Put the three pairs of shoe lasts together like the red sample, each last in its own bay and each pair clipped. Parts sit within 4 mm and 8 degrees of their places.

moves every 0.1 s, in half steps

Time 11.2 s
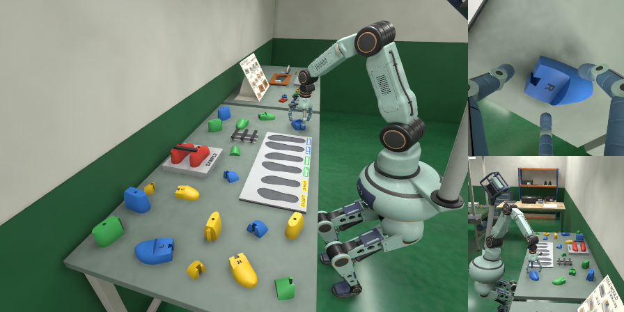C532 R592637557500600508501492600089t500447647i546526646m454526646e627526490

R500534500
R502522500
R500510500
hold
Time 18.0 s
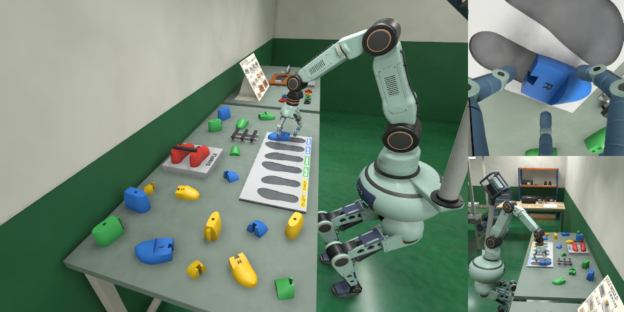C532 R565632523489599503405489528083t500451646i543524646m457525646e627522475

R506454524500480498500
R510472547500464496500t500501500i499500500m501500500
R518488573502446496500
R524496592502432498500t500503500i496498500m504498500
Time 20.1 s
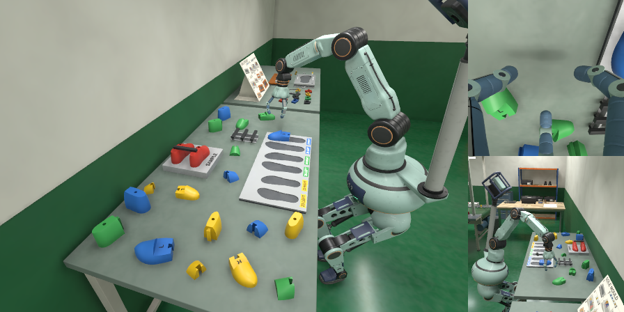C532 R560626566494600494432492427080t500452646i541524646m458524646e613531505

B523468529
B525466530
B526465531
B525466531
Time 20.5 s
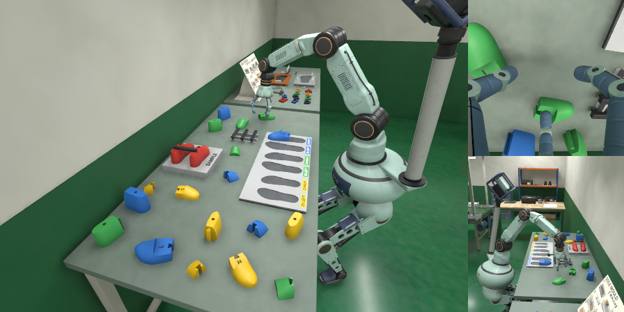C532 R538626571495600494439492421080t500452646i541524646m458524646e597531514

B524467530
B522470527
B519473524
B516477521
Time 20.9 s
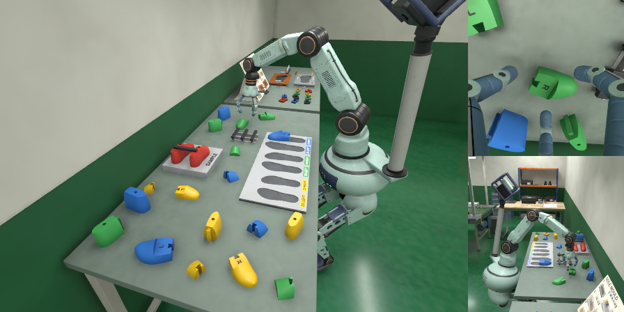C532 R520626573496600493445492417080t500452646i541524646m458524646e582531522

B513482517
B509488511
B505493506
hold
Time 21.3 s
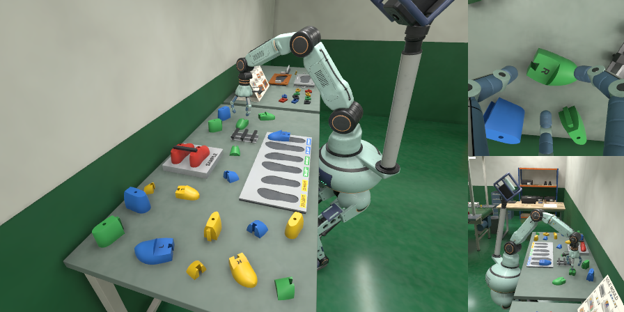C532 R513626574496600493448492415080t500452646i541524646m458524646e575531525

hold
hold
hold
hold
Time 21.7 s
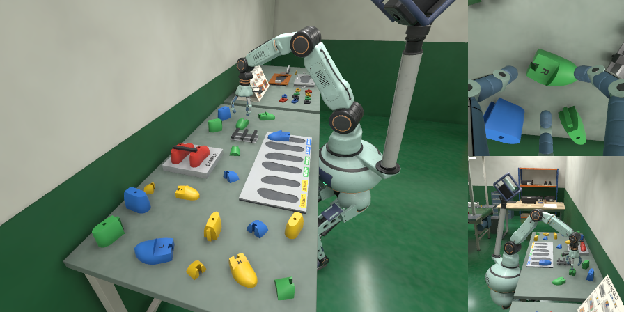C532 R513626574496600493448492415080t500452646i541524646m458524646e576531525

R500504502
R500510504
R502512504
R502510504
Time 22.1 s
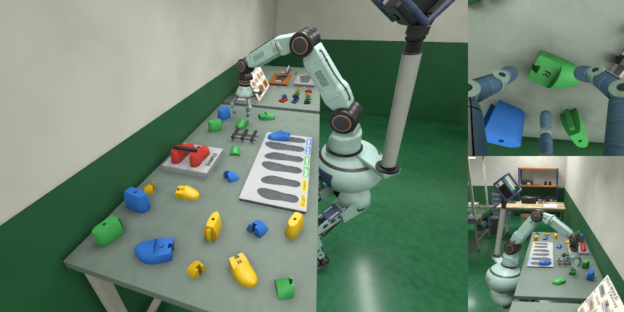C532 R513628574496600493448492415080t500452646i541524646m458524646e575532526

R500506504
R500502502
hold
hold
R502512500498500500500
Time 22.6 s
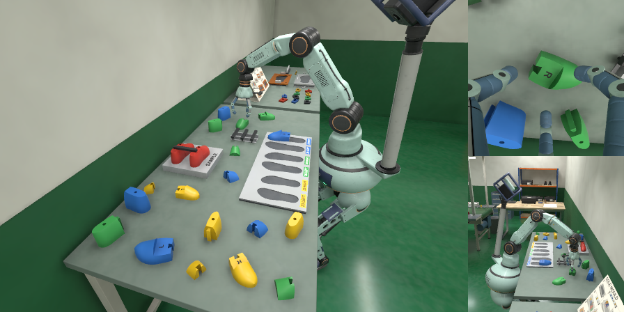C532 R513629575496600493448492415080t500452646i541524646m458524646e575532526

R504528500
R504548500
R502560500
R500550500
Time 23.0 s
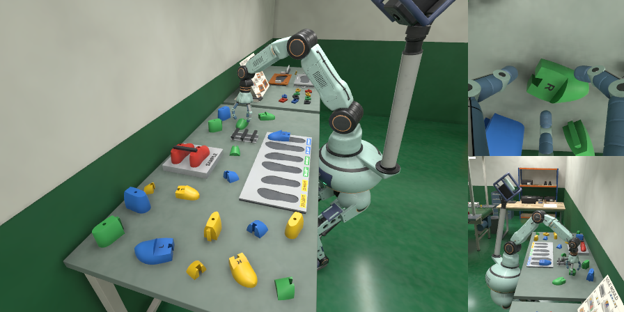C532 R514638575496600492448491415080t500452646i541524646m458524646e572534528

R502532498
R500514498
hold
hold
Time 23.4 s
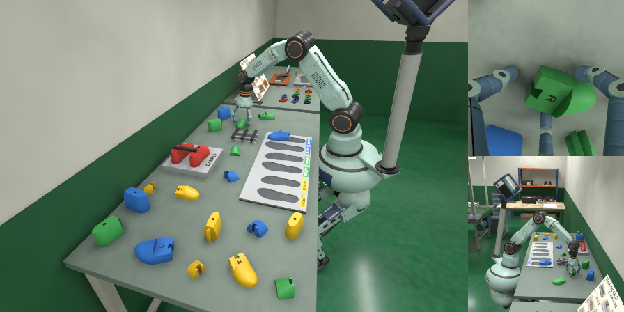C532 R514642574496600492448491415080t500452646i541524646m458524646e571536529

Rt500506500i495497500m505497500
Rt500512500i490494500m510494500
Rt500512500i490494500m510494500
Rt500512500i490494500m510494500
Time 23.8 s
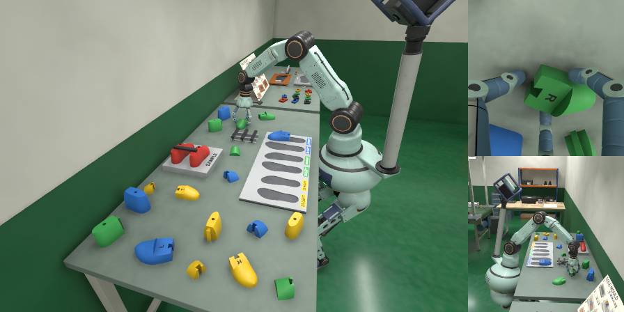C532 R514642574496600492448491415062t500463647i535519647m465519647e571536529

Rt500500499i498500500m502500500
Rt500502499i493497498m507497498
Rt500505498i487494496m513494496
Rt500510497i482491494m518491494
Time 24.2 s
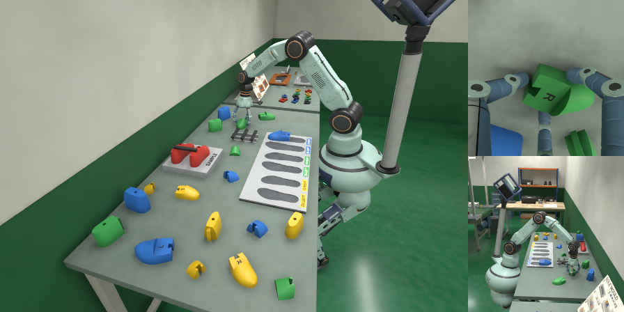C532 R514642575496600492448491415055t500469645i534516646m465516646e571536529

Ri483493495
hold
Rm517495496
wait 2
R500486500
R502468498
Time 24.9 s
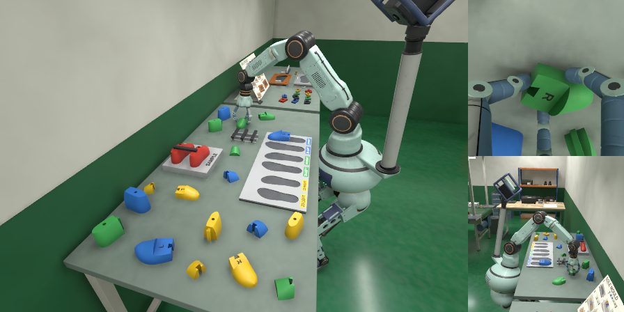C532 R514640574496600492448491415052t500471644i534515646m466515646e571535529

R505452488500504500500
R512444473500510500500
R523446446500520500500i483496495
R535454419500532498500m517496495
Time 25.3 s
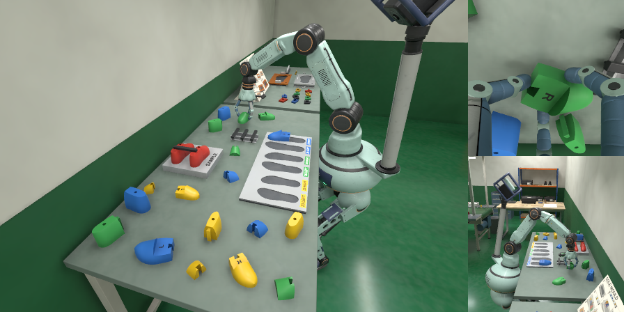C532 R518629566494600493438491422052t500471644i534515646m466515646e578528521

R542460404500538498500
R543464398500540500500
R547470395500542500500m518496495
R547478395500542500500
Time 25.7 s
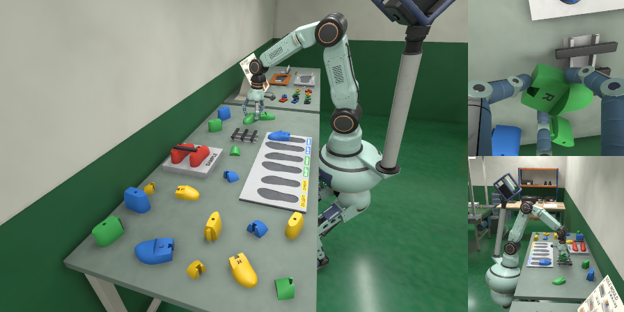C532 R527622543493600496417492444052t500471644i534515646m466515646e593519506

R547488390500544500500
R547496390498542500500
R543498398498538500500
R538498408498536498500
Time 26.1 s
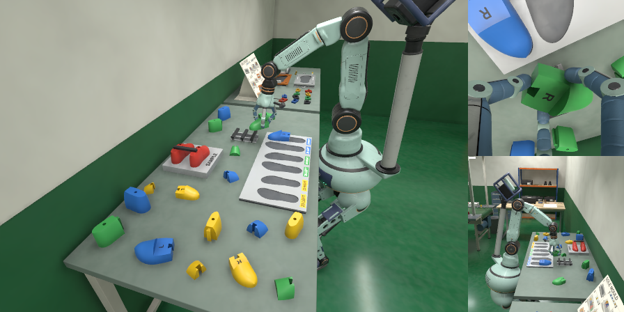C532 R537621520491600499404491472052t500472644i534515646m466515646e610514495

R533496423497532492500
R528494435497526488500
R525496440497524494500i482497495
R527502437498524502500
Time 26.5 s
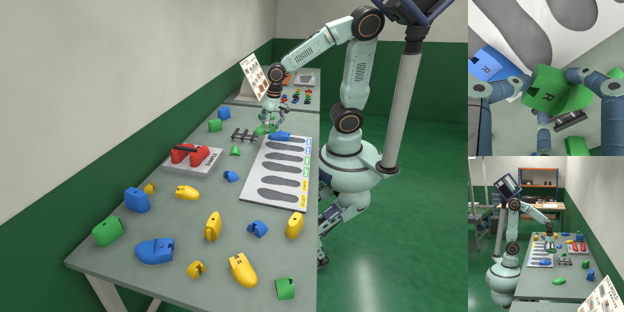C532 R543621505495600500400495493052t500472644i534515646m466515646e619513495

R529508437499524508500t500502500
R528512435499524512500
R534522425499530508500
R537536414498534504500t500503499
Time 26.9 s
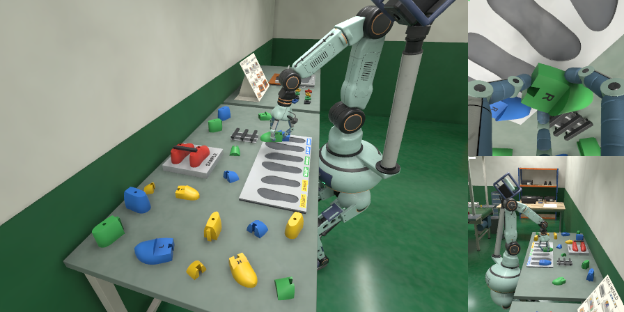C532 R550625490489599503402489514052t500472644i534515646m466515646e627512499

R532546425498530502500
R525550442496522502500
R515544465496512502500
R507534483498506500500m518497495
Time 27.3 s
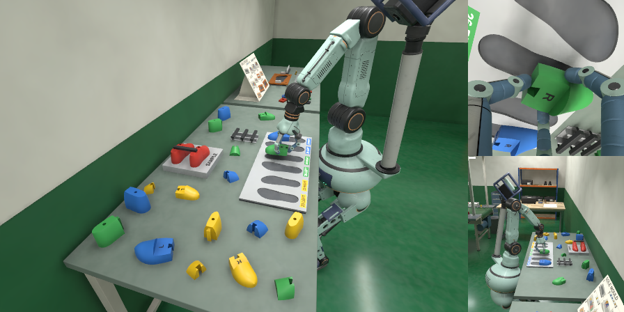C532 R554635479488599504405487528052t500472644i534515646m466515646e621513501

R501520494
hold
hold
hold
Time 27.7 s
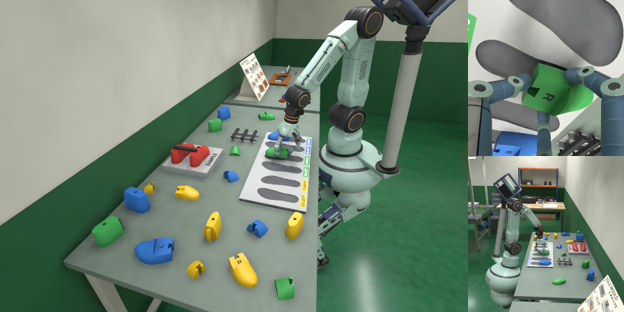C532 R554636479488599503405488529052t500472644i534515646m466515646e619513500

R500500500
R500502502
R500504502m519497495
R502506500
R502508500
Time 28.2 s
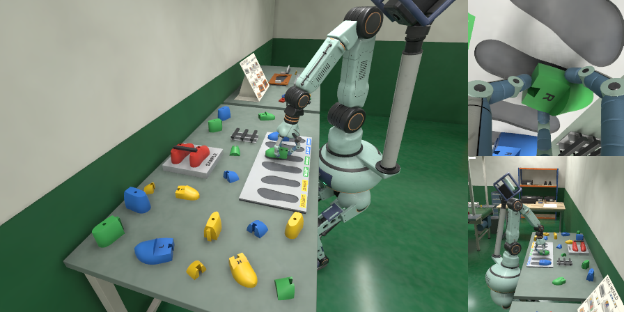C532 R555637479488599503405488529052t500472644i534515646m466515646e618513500

R500508502t500502500
R500508502
R500510500i481498496
R500510500t500502499
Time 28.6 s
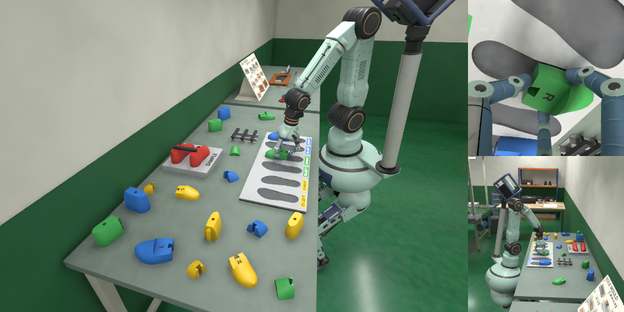C532 R555639479488599503405488528052t500472644i534515646m466516646e616513499

R500508500
R498504500i481497495
hold
hold
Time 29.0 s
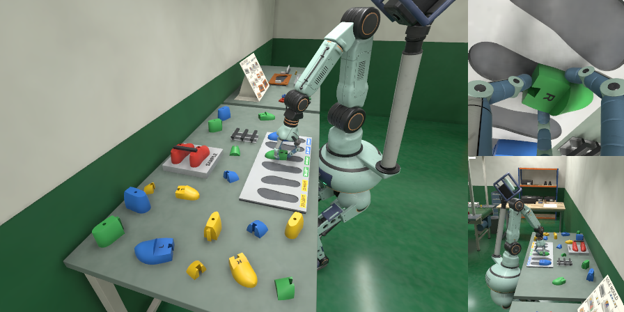C532 R554641479488599503405487528052t500472644i534516646m466516646e615513499

R500502500
hold
R500500500
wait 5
Rt500501500i484497496m515495496
Ri493499499m507499499
Rt500499500i501500500m499500500
Rt500497500i502502500m498502500
Rt500495500i504503500m496503500
Rt500487501i507506500m493506500
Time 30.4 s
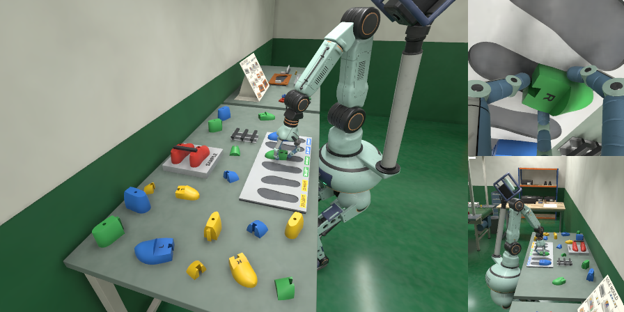C532 R554641479488599503405487528060t500468644i537517646m463517646e615513499

Rt500487501i506507500m494507500
Rt500490501i501504500m499504500
Rt500495501
R500488500t500498501
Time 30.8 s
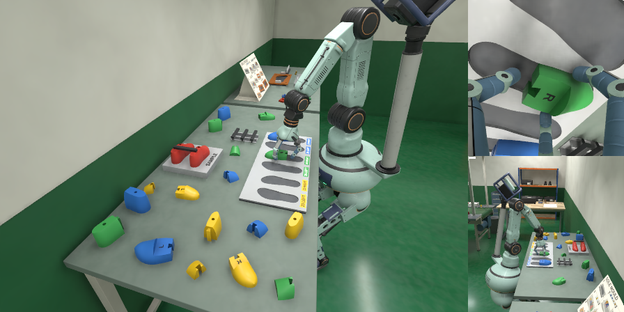C532 R554640479488599503405488528075t500456646i540523646m460523646e615513499

R500472500
R500452504500504498500
R501438510500508498500
R497446532498522498500
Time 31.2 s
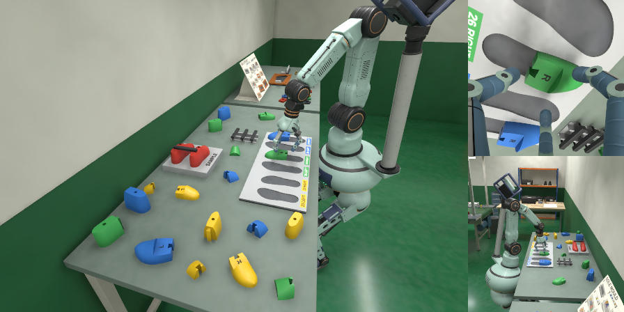C532 R554629481488599503406488533074t500455646i540522646m460522646e624512502

R495466557496538498500t500499500i500501500m500501500
R491482581495554494500
R489490601497566490500
R489494599498564482500
